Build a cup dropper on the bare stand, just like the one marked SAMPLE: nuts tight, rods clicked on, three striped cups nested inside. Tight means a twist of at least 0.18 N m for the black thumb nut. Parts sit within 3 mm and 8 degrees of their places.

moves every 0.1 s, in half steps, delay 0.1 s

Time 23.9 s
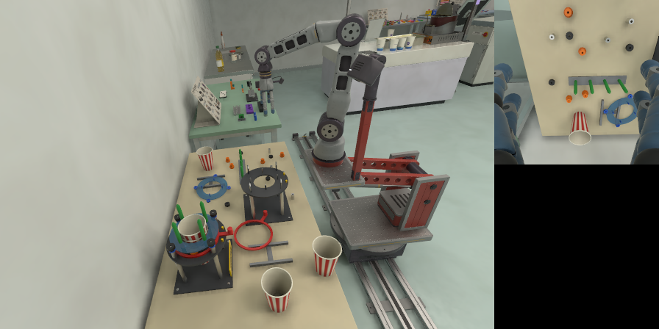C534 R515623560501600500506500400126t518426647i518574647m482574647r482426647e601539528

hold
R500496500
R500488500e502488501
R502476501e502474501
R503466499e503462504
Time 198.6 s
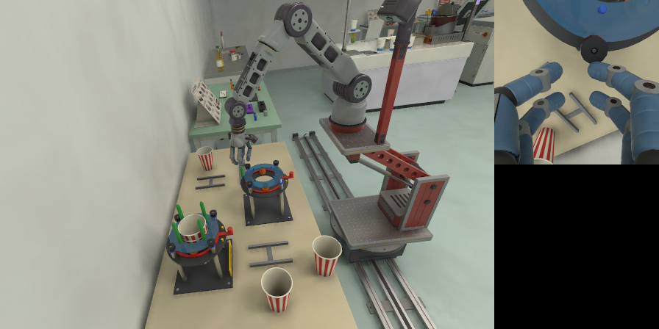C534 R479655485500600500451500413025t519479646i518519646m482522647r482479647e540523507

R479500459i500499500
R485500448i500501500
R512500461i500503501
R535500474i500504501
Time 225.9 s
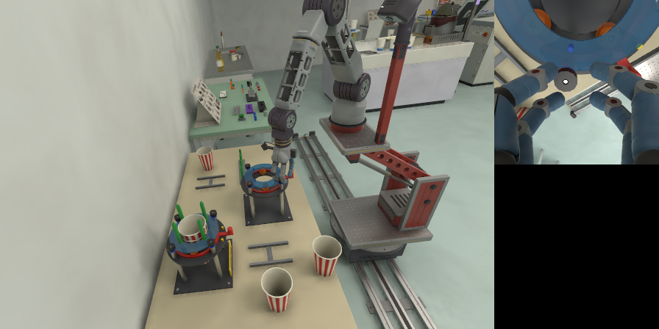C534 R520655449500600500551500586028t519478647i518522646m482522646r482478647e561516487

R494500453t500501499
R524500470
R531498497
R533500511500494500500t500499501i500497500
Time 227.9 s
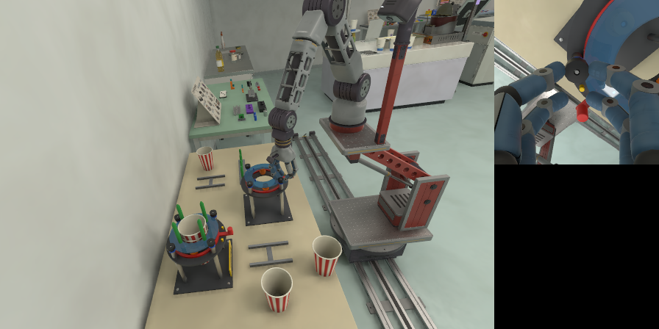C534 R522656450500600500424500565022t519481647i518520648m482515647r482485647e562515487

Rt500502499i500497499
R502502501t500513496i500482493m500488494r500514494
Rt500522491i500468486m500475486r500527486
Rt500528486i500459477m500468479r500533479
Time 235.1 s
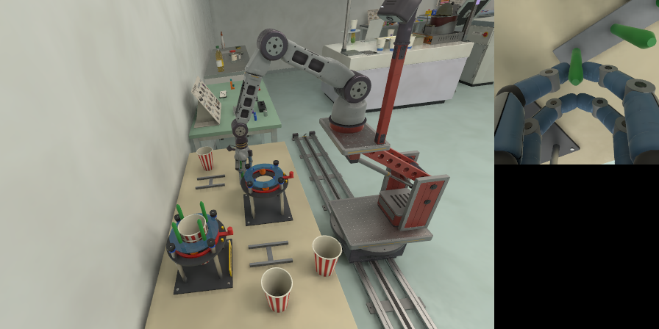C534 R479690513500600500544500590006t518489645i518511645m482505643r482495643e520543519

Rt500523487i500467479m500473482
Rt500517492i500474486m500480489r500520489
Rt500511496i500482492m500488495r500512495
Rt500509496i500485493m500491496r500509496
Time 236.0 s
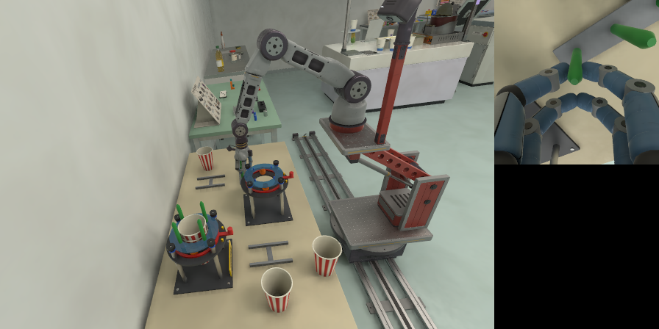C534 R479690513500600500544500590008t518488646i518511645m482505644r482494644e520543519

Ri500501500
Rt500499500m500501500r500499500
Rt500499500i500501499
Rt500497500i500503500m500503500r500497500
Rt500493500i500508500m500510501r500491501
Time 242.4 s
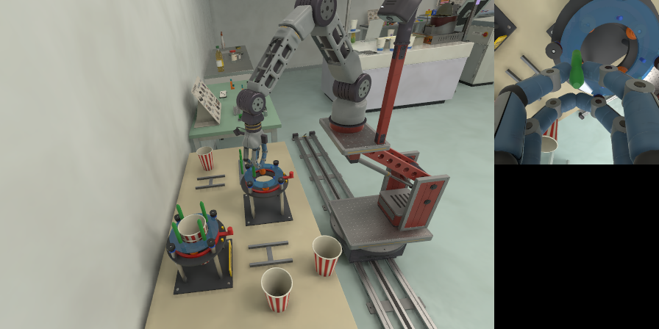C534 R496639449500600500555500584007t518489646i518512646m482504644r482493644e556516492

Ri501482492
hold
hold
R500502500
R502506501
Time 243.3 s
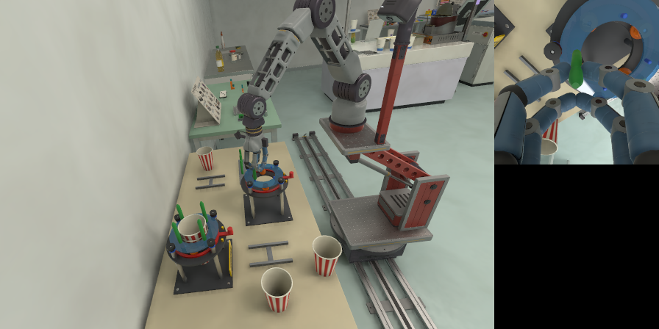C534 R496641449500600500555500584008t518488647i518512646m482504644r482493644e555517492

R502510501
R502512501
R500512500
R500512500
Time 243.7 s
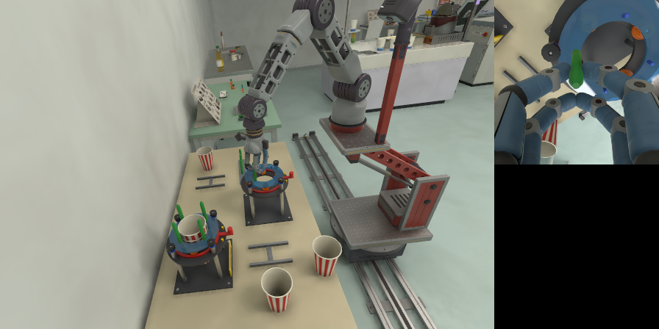C534 R497644450500600500555500584008t518488646i518512646m482504644r482493644e554518491

R500512500t500514494i501480491m500486493r500514493
R500516500t500517492i501476488m500483490r500517491
R500518500t500519491i501473486m500480488r500521488
R502522501t500521489i501470484m500476485r500524486
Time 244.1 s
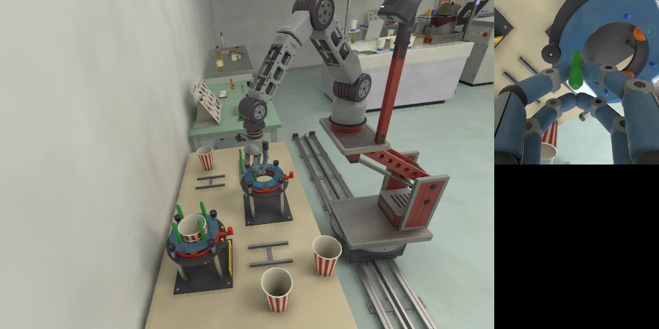C534 R496644449499600500555500584007t518489646i518512646m482504644r482493644e554518491

R502524501t500523488i501467481m500474483r500527483
R500500500500500500500t500526485i500464478m500471480r500530480
R502498501499500497500t500525486
R500502500499500497500
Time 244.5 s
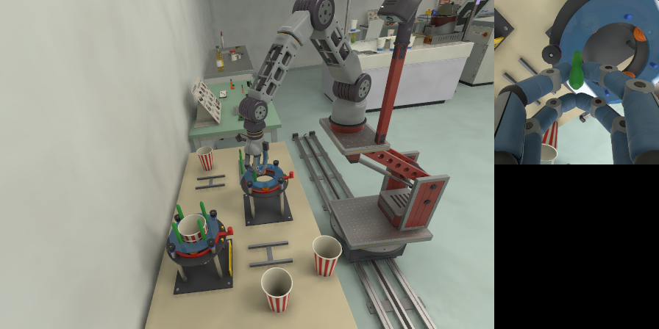C534 R497644449499600500555501583006t518489646i518512646m482504644r482494644e554518491

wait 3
R502498501
R502494501
R502494501t500523487i500467480m500474483r500526483
Rt500525486i500466479m500472481r500528482
Rt500526485i500464478m500471480r500529481
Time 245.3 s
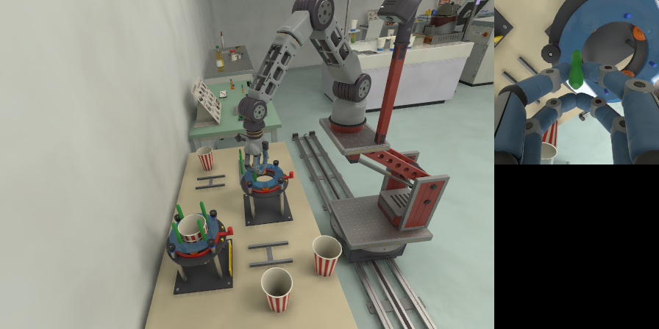C534 R497644449500600500555500584007t518488646i518511646m482504644r482494644e554518491

hold
Rt500520490i500472485m500477486r500523487
Rt500507497i500490496m500492496r500508496
R502496501t500499500i500501500m500500501r500500501
R500498500m500501500r500499500
R500498500t500500499
Ri500501499m500500499r500500499
Rt500498499i500502499m500502499r500498499
Rt500496500i500505500m500508501r500494501
Rt500495500m500510502r500492502
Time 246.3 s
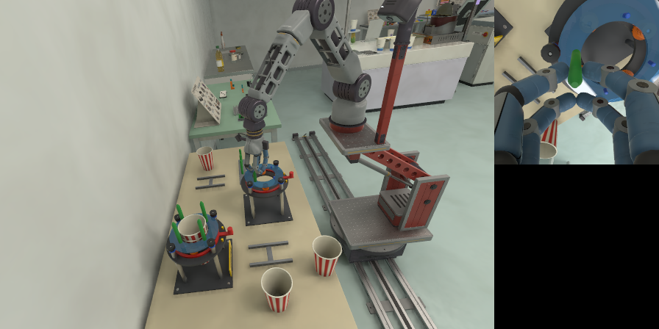C534 R497644450500600500555500583014t518485646i518514645m482507644r482491644e554518491

Rt500497501i500503501m500509502r500493502
Rr500495501
R500496500t500499500i500502500m500505500r500496500
R500478500501500498500t500496499i500505500m500507500r500493500
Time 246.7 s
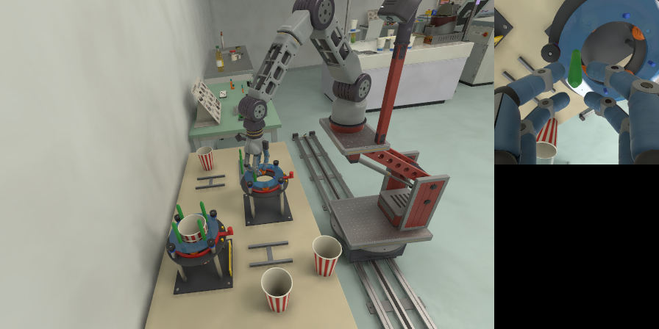C534 R497644450500600500555500583021t518481647i518518646m482517646r482483646e554518491

R498452503t500495499i500506500m500507500r500493500
R494428524t500496500
R488422551
R479456582
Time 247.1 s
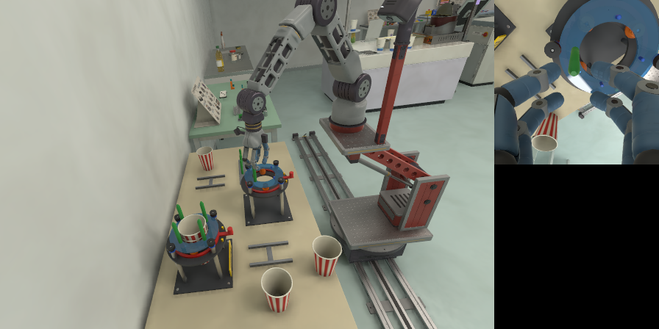C534 R496633453500600500555500583032t518476646i518524646m482524646r482476646e559512497

R471506605
R469546613
R469562609
R471570605
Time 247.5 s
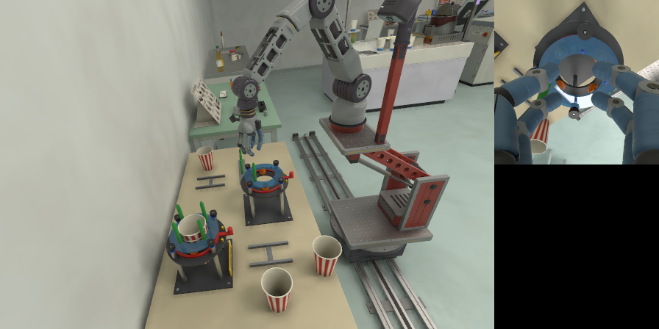C534 R491635474501600500555500583033t518476646i518524646m482524646r482476646e554511507

R472574604
R473574602
R473578602
R473576602
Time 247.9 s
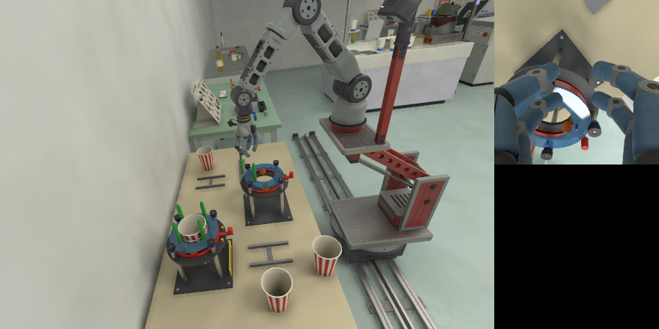C534 R485650495501600500555500583033t518476646i518524646m482524646r482476646e543517514

R474576600
R474576600
R473576597
R477566583
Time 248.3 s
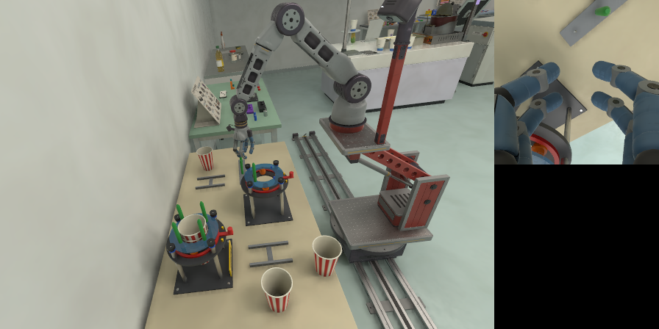C534 R480666516501600499555500583033t518476646i518524646m482524646r482476646e532527524

R484554562
R491544536
R496534516502500501500
R498518503
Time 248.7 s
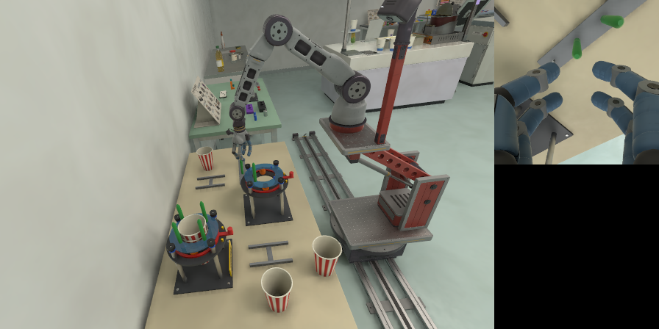C534 R478677527501600500555500583033t518476646i518524646m482524646r482476646e526534529

hold
hold
R498528499t500501500i500499500m500499500r500501500
R498556499t500505500i500495500m500496500r500505500
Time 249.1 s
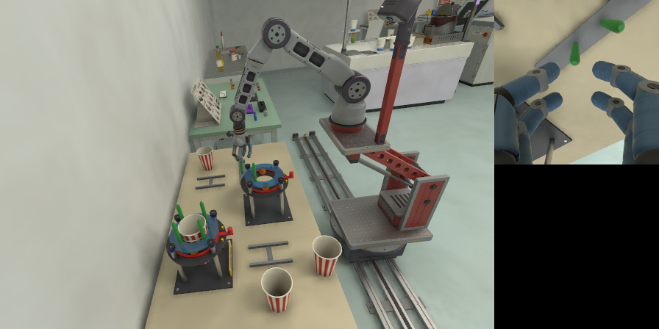C534 R477679528500600500555500583033t518476646i518524646m482524646r482476646e524535529

R499562497t500508500i500492500m500492500r500508500
R501544498t500510500i500489500m500490500r500510500
R500526500t500505500i500495500m500495500r500505500
Rt500507498i500489497m500490497r500510497
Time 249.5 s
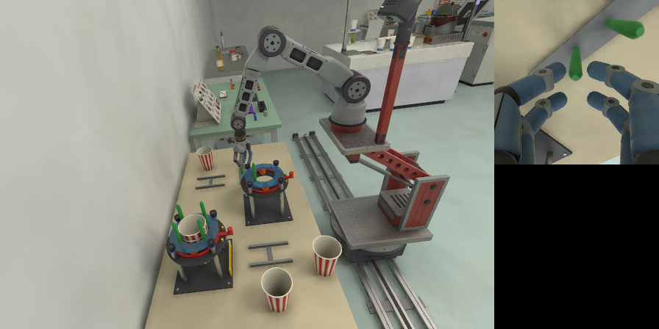C534 R477690527501600500555499583015t518485646i518516647m482516646r482484646e519543529

R500500500t500501500i500499500m500500501r500501500
Rt500499501m500498501r500503501
Rt500503499i500495498m500498499r500502499
Rt500513494i500481491m500482492r500517492
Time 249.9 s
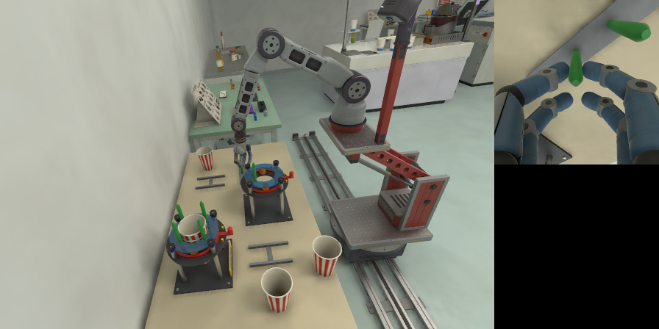C534 R477690527501600500555500583012t518486647i518514646m482513647r482488646e519543529

Rt500523488i500469482m500471483r500529483
Ri500470483
Rt500523488i500469482m500476485r500524485
Rt500524487i500466480m500474484r500526484
Ri500466479m500473483r500526483
hold
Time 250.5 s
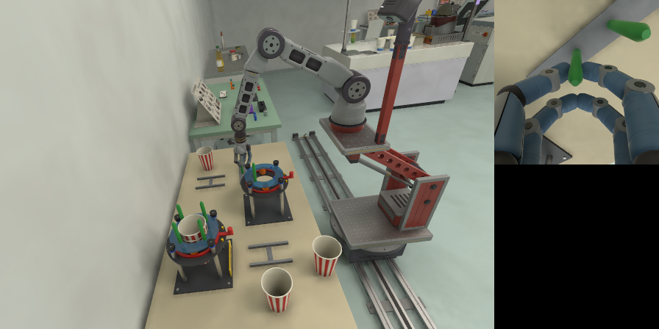C534 R477690527501600500555500583006t518489645i518511645m482505643r482495642e519543529

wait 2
R502476497
R505450487500498500500
R513422459499494502500
R522408432500490500500
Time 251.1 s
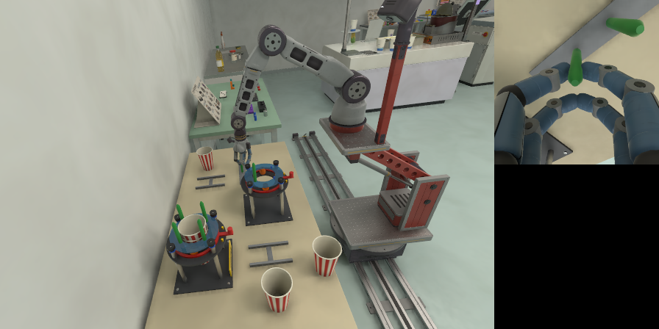C534 R478683525500600500554500584006t518489645i518511645m482505643r482495642e524536527

R529398415500488500500
R531402412500488500500
R533404411500488500500
R532402410501490498500
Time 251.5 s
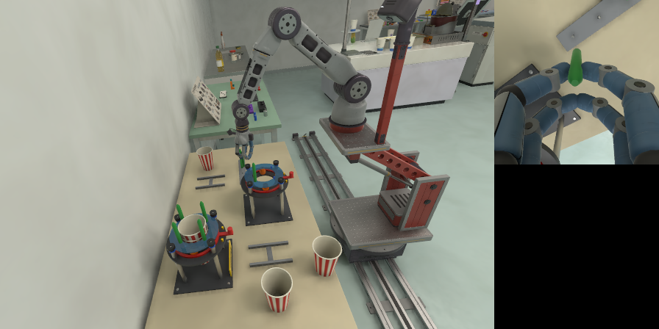C534 R483663508499600500547500588006t518489645i518511645m482505643r482495642e539521517

R531402412499490497500
R532404410498488499500
R533414404498486499500
R536428399501486498500
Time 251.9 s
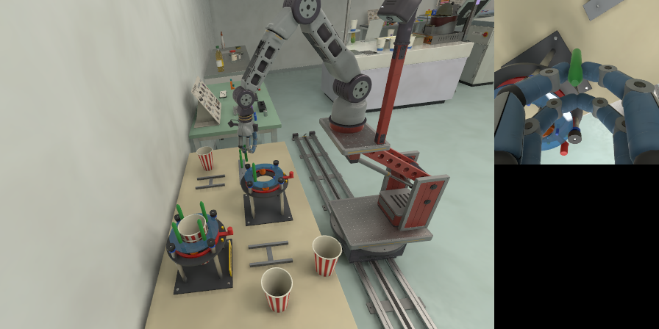C534 R490643489499600500540500592006t518489645i518511645m482505643r482495642e553511511

R531460407501488498500
R528490422498490499500
R516516451498494499500
R507524479
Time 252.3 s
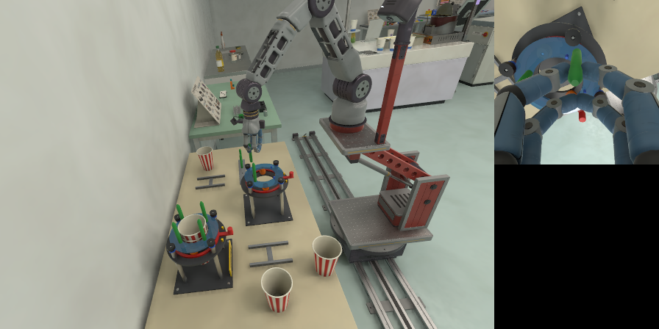C534 R496636471500600501532499595006t518489645i518511645m482505643r482495642e557510504

R500518496
hold
R500500500
hold
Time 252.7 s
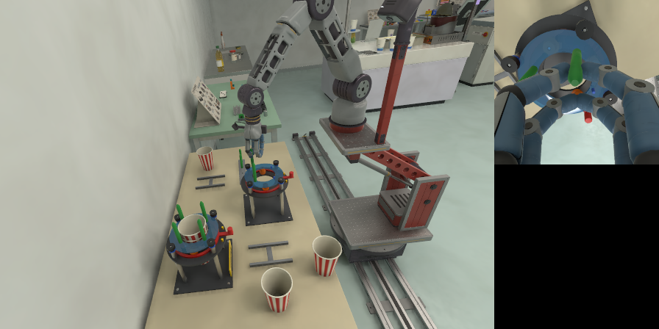C534 R496639470500600500532500595006t518489645i518511645m482505643r482495642e556511503

hold
R501504498
R504508497
R504512497
R501510498
R502510501
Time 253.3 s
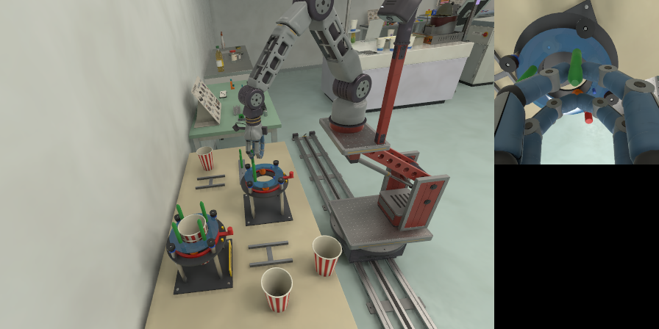C534 R496641470500600500532500595006t518489645i518511645m482505643r482495642e556512502

R503508504
R501510503
R500512500
R500512500
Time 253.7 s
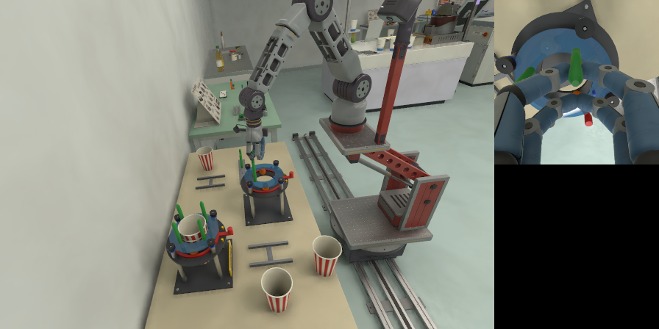C534 R497643470500600500532500595006t518489645i518511645m482505643r482495642e555513502

R502512501
R502512501
R502516501
R502520501
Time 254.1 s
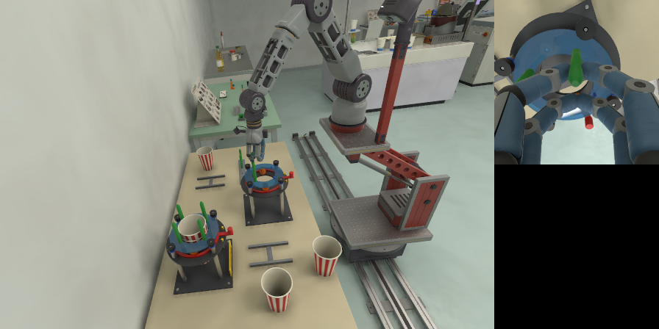C534 R497644470499600500532500595006t518489645i518511645m482505643r482495642e554513501

R502524501
R500500500500500500500
hold
R500504500499500497500
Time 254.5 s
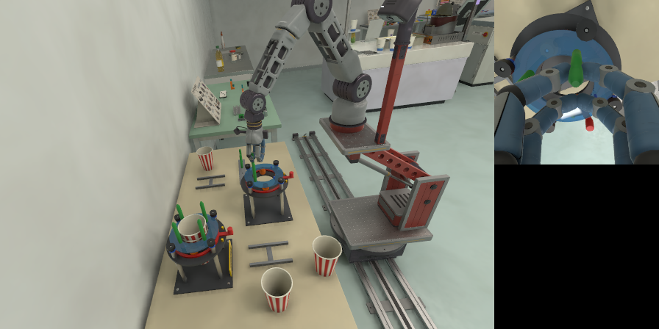C534 R497644470498600500532500595006t518489645i518511645m482505643r482495642e555513501

hold
hold
hold
R502498501
R502494501
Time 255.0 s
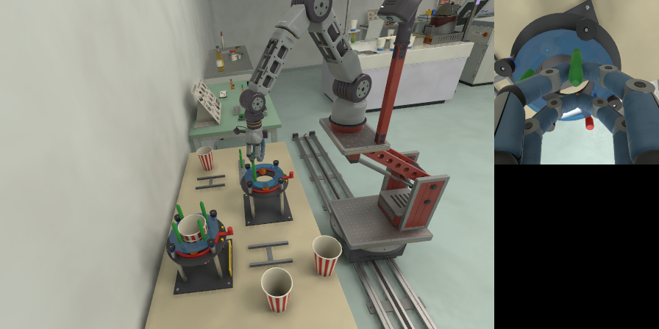C534 R497644470499600500532500595006t518489645i518511645m482505643r482495642e555513502

R502494501
hold
hold
Rt500513494i500481491m500486493r500514493
R502498501t500501500i500499500m500499500r500501500
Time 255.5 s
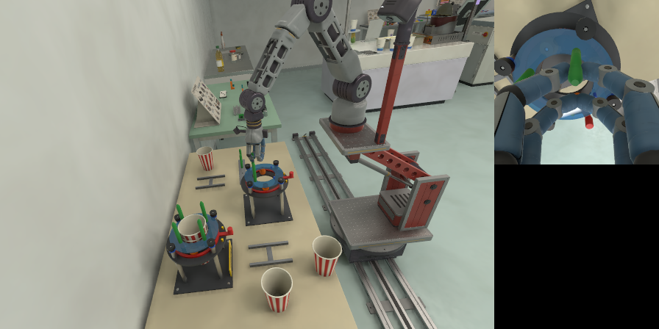C534 R497644470500600500532500595008t519488646i518511646m482506643r482495643e555513502

Rt500499500i500501500m500501500r500499500
hold
Rt500500499i500500499m500500499r500500499
Rt500500499i500501499m500500499r500500499
Rt500498499i500503500m500502500r500498500
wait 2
Rt500499501i500502501m500505502r500495502
R498496499t500497501i500504501m500508502r500492502
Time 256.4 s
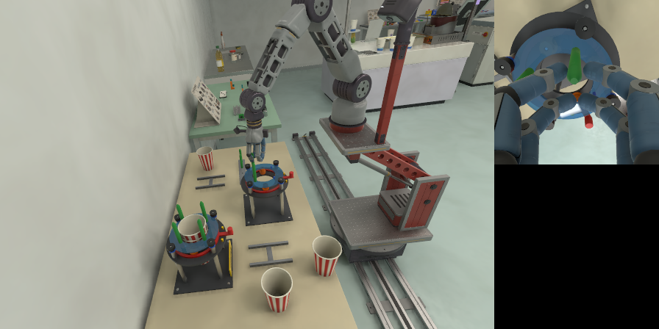C534 R497644470500600500532500595015t519484645i518515645m482509643r482491643e555513502

R500476500501500498500t500494501i500507501m500512503r500488503
R499450502t500493501i500508501m500511502r500489502
R495420513i500506500r500492501
R490408531
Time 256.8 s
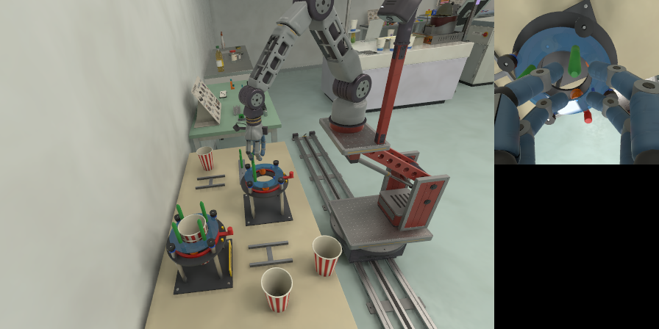C534 R497637470500600500532500595029t519477647i518522647m482521646r482479646e559509505

R479448566500502500500t500499500m500502500r500497500
R470508595500506500500
R468554608501506498500
R470566604500506500500
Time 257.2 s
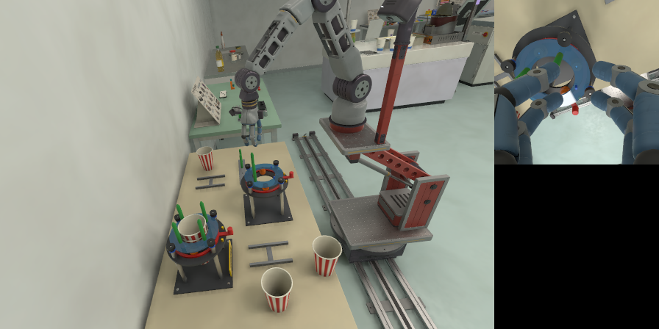C534 R492630485500600500534500594033t519476647i518524646m482524647r482476646e558507513

R470576600500506500500
R470576600
R471578598502504501500
R471578598502506501500
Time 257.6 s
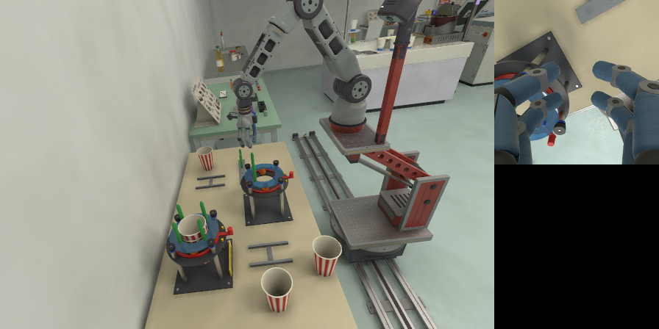C534 R486646506501600499537500593033t519476647i518524646m482524647r482476646e547514521

R471580598502506501500
R471578598502504501500
R472578596502504501500
R473576595502506501500
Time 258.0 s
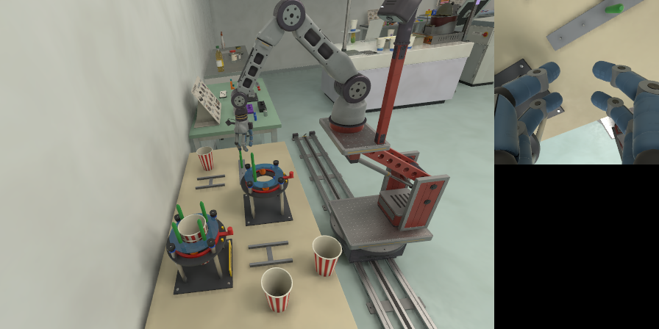C534 R481662527501600500541500591033t519476647i518524646m482524647r482476646e534524530

R478568581
R482556561
R490542534
R494532515500502500500
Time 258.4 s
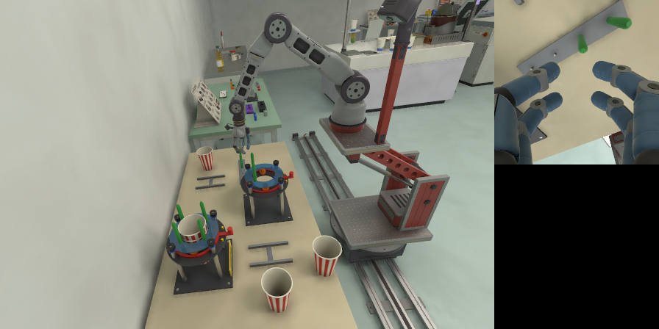C534 R477675542501600500543500590033t519476647i518524646m482524647r482476646e526533539

R498518503
hold
R500498500501500503500
hold
